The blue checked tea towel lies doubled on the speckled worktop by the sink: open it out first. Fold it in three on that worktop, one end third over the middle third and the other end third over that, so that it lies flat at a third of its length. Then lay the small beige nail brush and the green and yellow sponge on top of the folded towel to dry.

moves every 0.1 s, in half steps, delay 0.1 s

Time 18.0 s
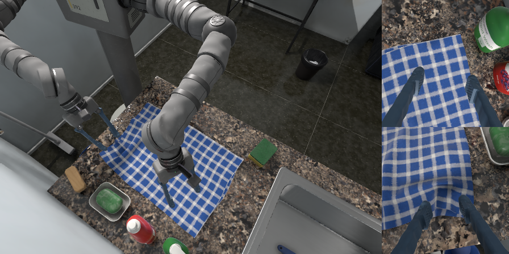C561 R437678333544585470445499417047e341617403 L503671286520591465414500450073e525601384

hold
L500500500500500500503
L500500500500500500503
L500500500500500500503
L500500500500500500495
hold
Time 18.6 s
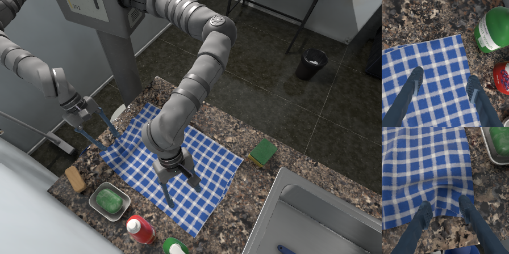C561 R437678333544585470445499417047e341617403 L503671286520591465414500450076e525601384

R500500500500504500485
R500504498500520502500
R500508496498538502471
R502512496496554502500
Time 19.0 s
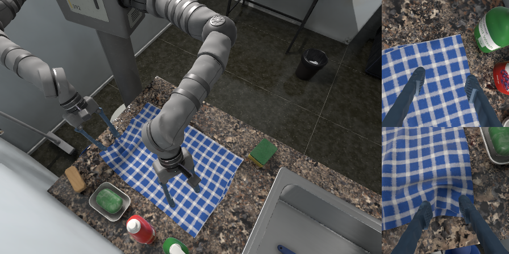C561 R437678333543585469443499418047e341617403 L503671286520591465414500450070e525601384

R502512496494560500470
R502512496492562498500
R502512496490564496500
R502512496488562492500
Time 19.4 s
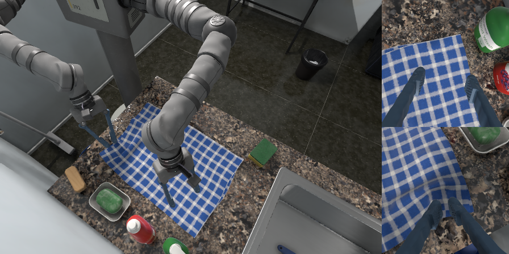C561 R437680332531584456421497439012e344614402 L503671286520591465414500450070e525601384

R502512496486562490500
R502510496482562488500
R502512498482560488500
R504512500482550488500
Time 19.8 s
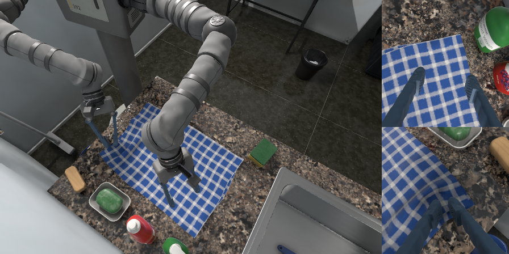C561 R437682332518580442405498468012e350614402 L503671286520591465414500450070e525601384

R502512498486536490500
R502508498490522494500
hold
R500502500
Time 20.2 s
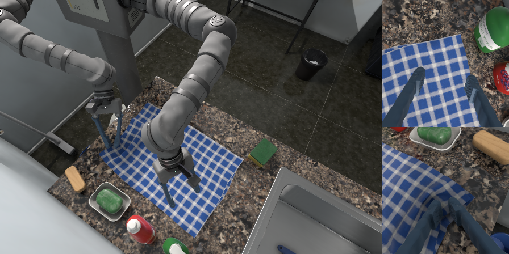C561 R438684331508574433400502491012e356615402 L503671286520591465414500450070e525601384

hold
hold
hold
R500500500502500486503
R500502500502500472506
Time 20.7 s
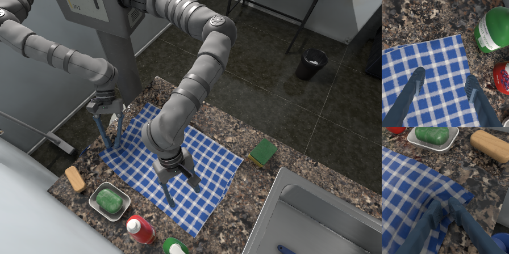C561 R438684331506573432400502493012e357616402 L503671286520591465414500450070e525601384

R500504498503500460500
R500506500503500458500
R502506500502500468500
R500508500
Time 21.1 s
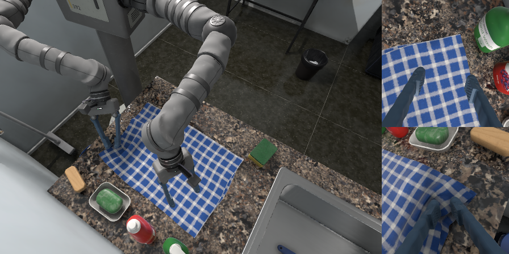C561 R438684331518572433402519493018e348621402 L503671286520591465414500450070e525601384

R502512500500498492500
R498514498
R490510490
R478506482
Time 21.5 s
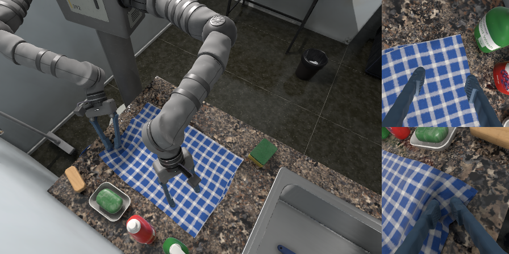C561 R438686331525570433404527493018e344626403 L503671286520591465414500450070e525601384

R468504474
R464504469
R462502469
R466502468
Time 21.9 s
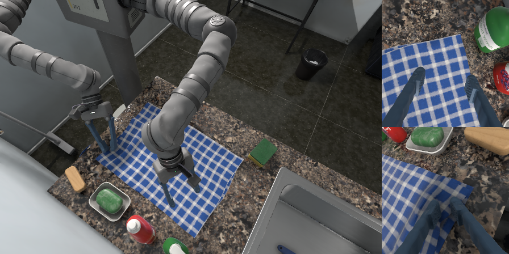C561 R434686328525570433404527493017e341626403 L503671286520591465414500450070e525601384

R474502476
R484502486
hold
hold
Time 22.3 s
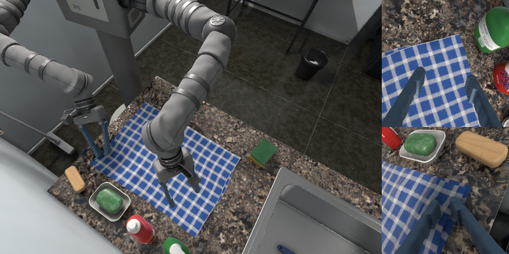C561 R429686324525570433404527493017e339627404 L503671286520591465414500450070e525601384

hold
R500504500500500514500
R500508500498500528500
R502510500497500542500
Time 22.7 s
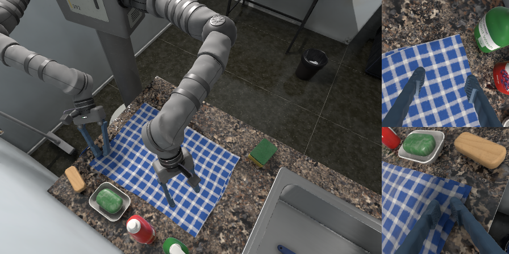C561 R429686324524571433404526493017e339626404 L503671286520591465414500450070e525601384

R500510500497502544511
R498508500498502534500
hold
hold
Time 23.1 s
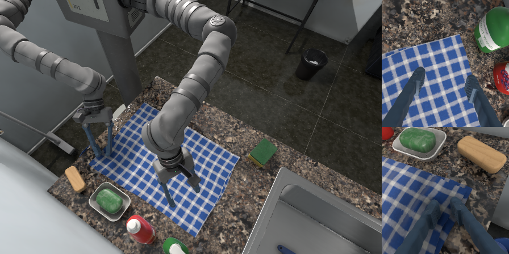C561 R430687324508573432400504492025e350620402 L504671286520591465414500450070e525601384

R498506500500500504510
R502504502500496502500
R506504502500492502511
R510504502500490500500
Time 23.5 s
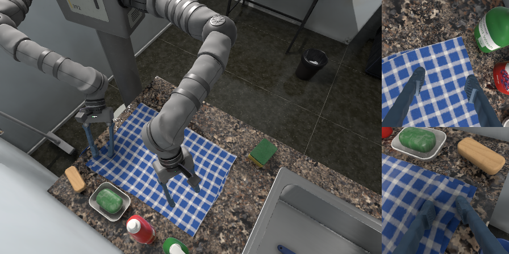C561 R430687324506573432400501492042e352619402 L503671286520591465414500450070e525601384

R512504504500488500511
R516504506502486500500
R516504506502484500510
R518504508502484500500
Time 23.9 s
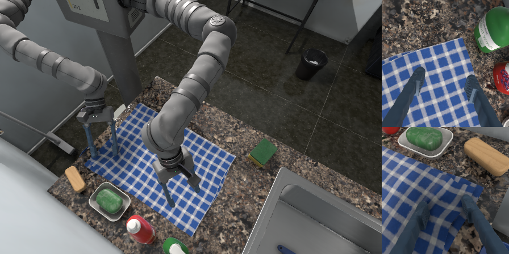C561 R431687325510573432401500485062e351619402 L503671286520591465414500450070e525601384

R516504506500484500500
R518504508500482500500
R520498510500480500500
R524470510504474502500
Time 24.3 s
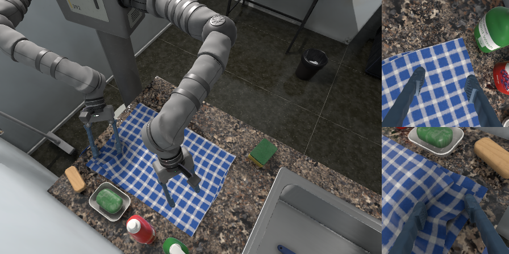C561 R434687326516573434403500477066e349619402 L503671286520591465414500450070e525601384

R532438508506466502500
R554420505508464504500
R572426507508464504500
R566450507506474502500
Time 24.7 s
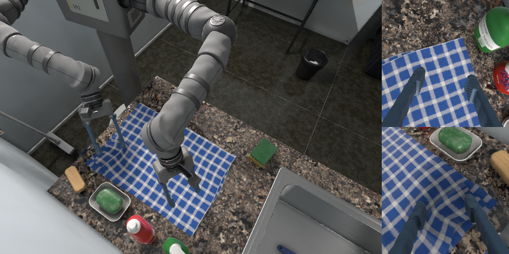C561 R439679327525575439408499461066e348615402 L503671286520591465414500450070e525601384

hold
hold
hold
hold
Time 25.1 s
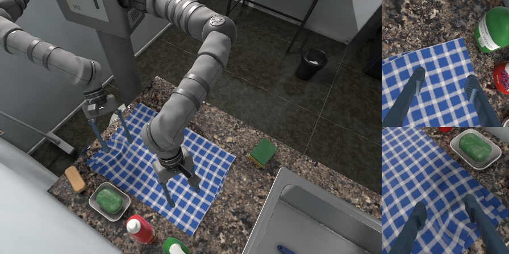C561 R446674328530577443412500453066e352613402 L503671286520591465414500450070e525601384

hold
R472508482506478506460
R443514463512456512460
R419522447516440514460
R417526443518434510460
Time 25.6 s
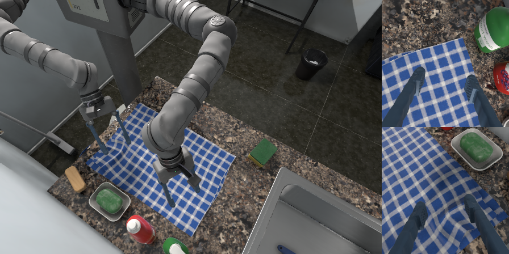C561 R444675326532579448416498446057e350613402 L504671286520591465414500450070e525601384

R425540451514440506481
R431558457510450502500
R450560471504466500500
R470548482
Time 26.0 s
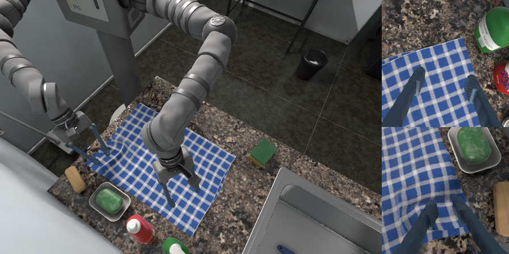C561 R431681318542585468438501422026e349619402 L503671286520591465414500450070e525601384

R488532492
R496524498498498502508
R498516500
R502510502498500502516
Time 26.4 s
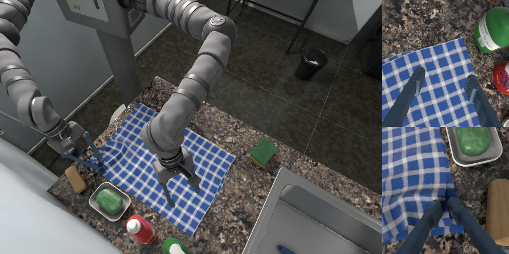C561 R427687316545585472445502417012e350624403 L503671286520591465414500450070e525601384

R502504506
R504504510500500502514
R506504512
R508506512500500502509
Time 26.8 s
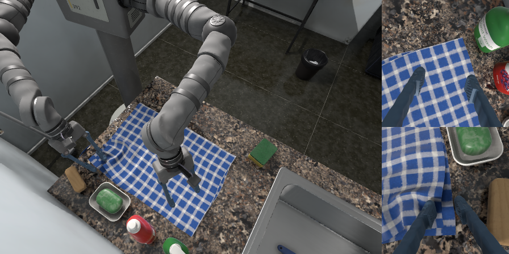C561 R427687316544585471444500417035e349624403 L503671286520591465414500450070e525601384

R508506512
R506506512498500500509
R506506512
R508506510
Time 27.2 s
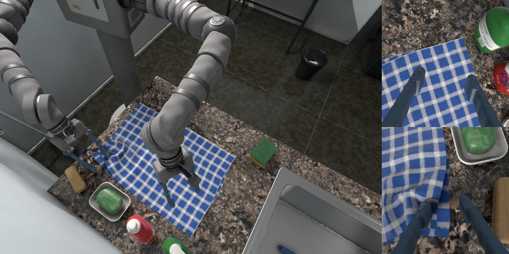C561 R429687318544585471444500417052e348623403 L503671286520591465414500450070e525601384

R506506510
R506504510
R504484510
R508458514500500502500
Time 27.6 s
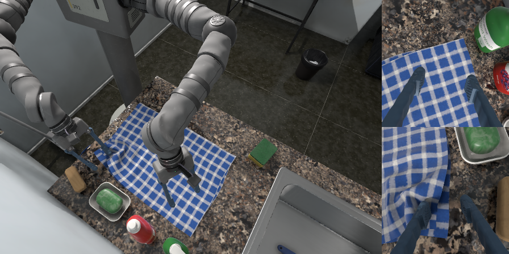C561 R429687319544585470444500417052e347623403 L503671286520591465414500450070e525601384

R514438526
R521432544
R527450562
R529472572
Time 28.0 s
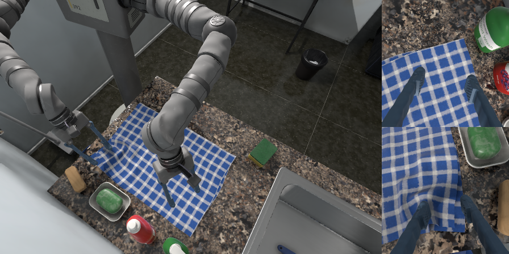C561 R431680323544585470444500417053e344618402 L503671286520591465414500450070e525601384

R525490560
R515498536
hold
hold
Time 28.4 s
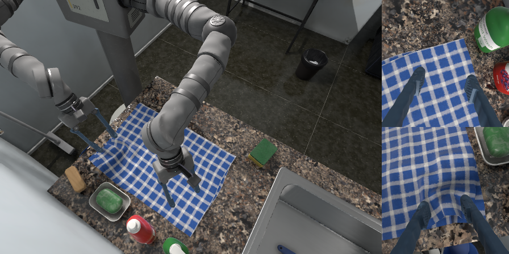C561 R435676332544585470444499417053e340614403 L503671286520591465414500450070e525601384

hold
hold
R488504478500500500466
R475508456500500500460
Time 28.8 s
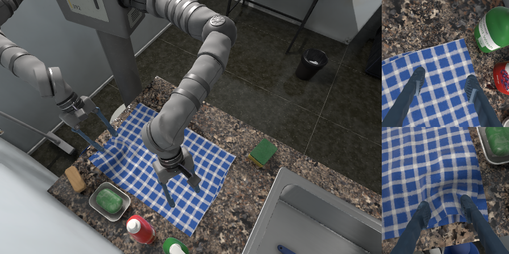C561 R435677333544585470444500417053e340614403 L503671286520591465414500450070e525601384

R463516439
R461526437
R465542446
R471552458
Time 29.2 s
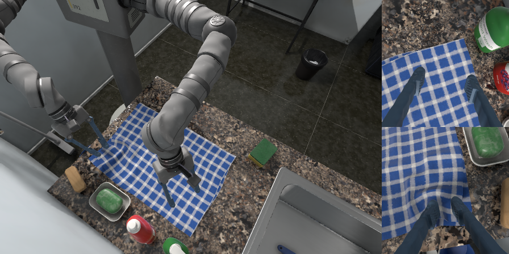C561 R430679324544585471444500417013e342617403 L503671286520591465414500450070e525601384

R482550474
R492536486
R498524494
R500516496
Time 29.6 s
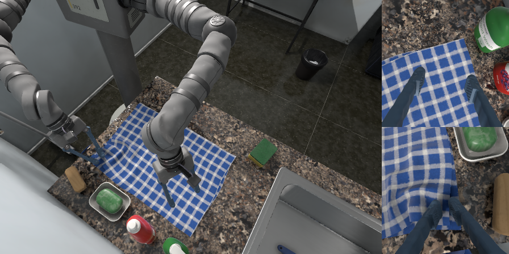C561 R427686320544585471444500417013e345622403 L503671286520591465414500450070e525601384

R500514498
R500514500
hold
hold
hold
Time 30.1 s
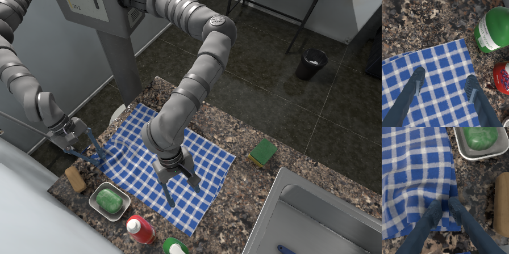C561 R428688320544585470444500417012e345623403 L503671286520591465414500450070e525601384

R498508500506500496500
R498504498512500494508
R500504498
R502504498506500496516
hold
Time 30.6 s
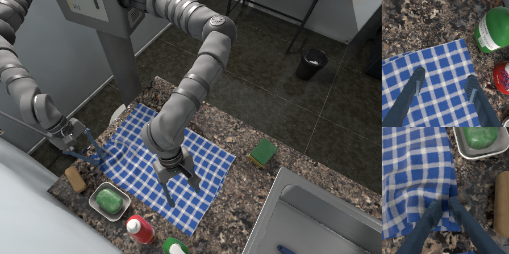C561 R427688319546585473444504417012e346624403 L503671286520591465414500450070e525601384

R498504500498500500514
R498504498498500502500
R498504498498500502509
R498504498498500502500
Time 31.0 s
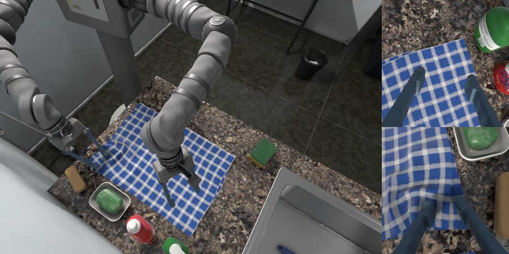C561 R428687319546584473445504417036e346624403 L503671286520591465414500450070e525601384

hold
R498504498
R500500498500500502500
R502478504
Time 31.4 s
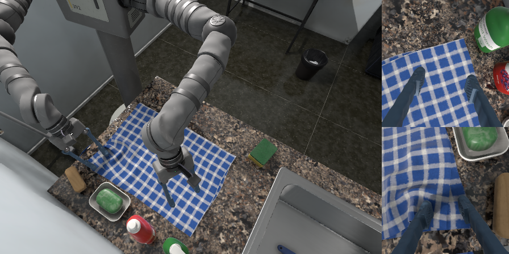C561 R428687319546585472445503417044e346624403 L503671286520591465414500450070e525601384

R508454514498500502505
R516438530
R525440544496500502512
R531458560
